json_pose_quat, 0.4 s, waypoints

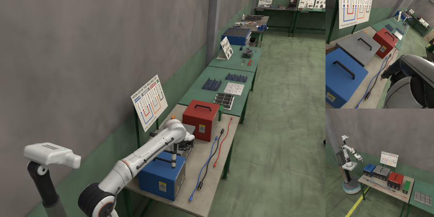R 507 -115 450, 0 0 -100, 100 0 0, 97, tips 21 -16 175, 22 143 178, 9 62 106, -14 57 94, -30 55 85. Base. Camera -406 -363 1318, 80 29 -52, 32 -95 -3
{"arm": {"position": [0.507, -0.115, 0.450], "rotation": [0.000, -0.707, -0.707, 0.000], "gripper": 0.097, "thumb": [0.021, -0.016, 0.175], "index": [0.022, 0.143, 0.178], "middle": [0.009, 0.062, 0.106], "ring": [-0.014, 0.057, 0.094], "little": [-0.030, 0.055, 0.085]}, "base": [0.000, 0.000, 0.000]}

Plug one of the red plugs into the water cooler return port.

{"arm": {"position": [0.508, -0.116, 0.449], "thumb": [0.021, -0.015, 0.175], "index": [0.022, 0.148, 0.176], "ring": [-0.014, 0.057, 0.095]}, "base": [0.068, -0.082, 0.001]}
